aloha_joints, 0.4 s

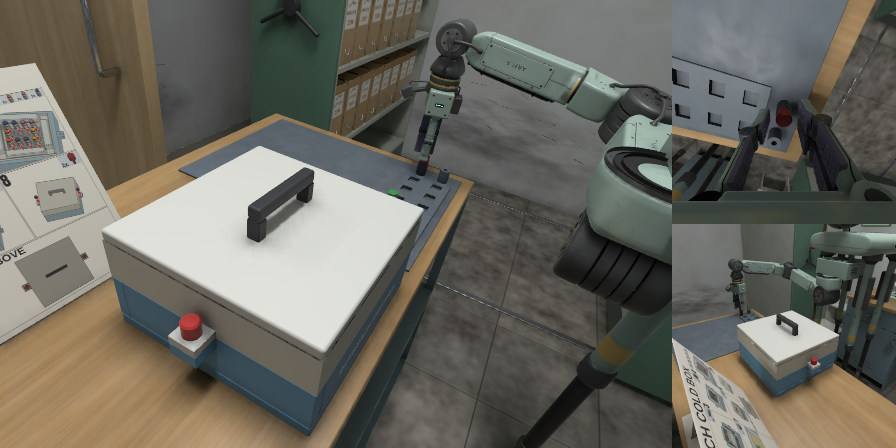R joints 99 99 -81 95 -80 98 -19, 563 -401 870, 0 0 -100, 29 -96 0, 36. Torso joints 580. Base. Camera 382 494 1260, 31 -75 -58, -87 -47 13
[1.720, 1.733, -1.419, 1.665, -1.394, 1.704, -0.324, 0.30, 0.580, 0.000, 0.000, 0.000]

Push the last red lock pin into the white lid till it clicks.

[1.721, 1.721, -1.433, 1.672, -1.407, 1.691, -0.321, 0.12, 0.580, 0.000, 0.000, 0.000]
